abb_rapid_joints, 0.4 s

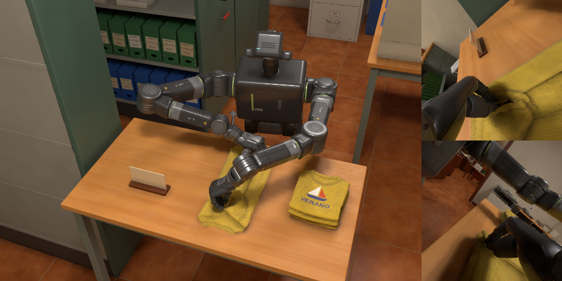R joints 118 49 -113 140 72 -17 17, 333 1 22, 4 37 -93, 10 92 37, 0, tips 16 47 123, 23 52 126, 7 48 125, -12 47 122, -28 49 109. L joints 107 -2 -86 46 111 -72 -46, 609 -103 29, 0 10 -100, 3 99 10, 0, tips 16 -41 125, 21 -54 126, 6 -49 125, -13 -47 122, -28 -49 109. Torso joints 132. Base. Camera 1717 157 1260, -75 -20 -64, -22 98 -5
T_ROB_R: MoveAbsJ [118.5,49.5,-112.5,140.0,71.9,-17.4,17.0], vmax, fine, tool0;
T_ROB_R: g_MoveTo 0.0;
T_ROB_R: Set_thumb [15.8,46.6,123.3];
T_ROB_R: Set_index [22.5,52.0,126.2];
T_ROB_R: Set_middle [7.2,48.0,124.8];
T_ROB_R: Set_ring [-12.3,47.2,121.7];
T_ROB_R: Set_little [-27.6,49.0,109.1];
T_ROB_L: MoveAbsJ [106.8,-1.8,-85.6,46.1,111.0,-72.2,-46.3], vmax, fine, tool0;
T_ROB_L: g_MoveTo 0.0;
T_ROB_L: Set_thumb [16.0,-41.4,125.1];
T_ROB_L: Set_index [21.0,-54.0,126.3];
T_ROB_L: Set_middle [6.1,-49.2,125.2];
T_ROB_L: Set_ring [-12.6,-46.9,121.8];
T_ROB_L: Set_little [-27.8,-48.8,109.3];
Set_torso [131.5];
Set_base [0.0,0.0,0.0];

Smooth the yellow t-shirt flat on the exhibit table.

T_ROB_R: MoveAbsJ [119.2,50.0,-113.3,140.1,73.4,-16.9,15.5], vmax, fine, tool0;
T_ROB_R: Set_thumb [21.5,85.5,97.3];
T_ROB_R: Set_index [17.9,24.2,111.0];
T_ROB_R: Set_middle [4.9,37.6,117.7];
T_ROB_R: Set_ring [-12.2,47.8,121.7];
T_ROB_R: Set_little [-27.5,49.5,109.1];
T_ROB_L: MoveAbsJ [106.7,-2.7,-85.5,45.4,110.8,-72.1,-46.2], vmax, fine, tool0;
T_ROB_L: Set_thumb [21.5,-87.0,95.9];
T_ROB_L: Set_index [18.9,-26.1,112.0];
T_ROB_L: Set_middle [4.8,-37.1,118.2];
T_ROB_L: Set_ring [-12.6,-47.4,121.8];
T_ROB_L: Set_little [-27.7,-48.8,109.3];
